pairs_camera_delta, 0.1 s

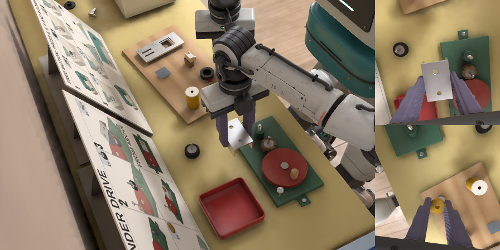R 93 -137 1156, 8 61 78, -100 2 9, 25. L 106 22 1035, 9 61 79, 90 -38 19, 47. Base. Camera 931, -8 -61 -79

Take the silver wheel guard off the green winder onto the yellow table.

R: position x=+0 y=+0 z=+0 rotation rx=+0.0 ry=+0.0 rz=+0.0 grip=-25 | L: position x=-23 y=+30 z=+14 rotation rx=-0.3 ry=-0.5 rz=+0.3 grip=-10 | base forward=+0 left=+0 turn_left=+0.0
